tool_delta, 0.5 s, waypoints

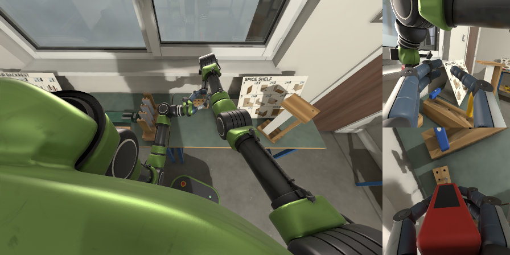R 90 622 632, 0 100 -1, -14 -1 -99, 35, tips 0 -24 144, 12 28 146, -12 28 146. L 79 521 474, 79 -24 56, 58 1 -81, 16, tips 0 17 145, 12 -16 147, -12 -17 147. Base. Camera 831, 0 88 47, 100 0 0

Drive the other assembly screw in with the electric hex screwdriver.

R500501451500500500485t500535483i500467487m500467487 L500500500500500500501t500501501i500500500m500500500 B500500500
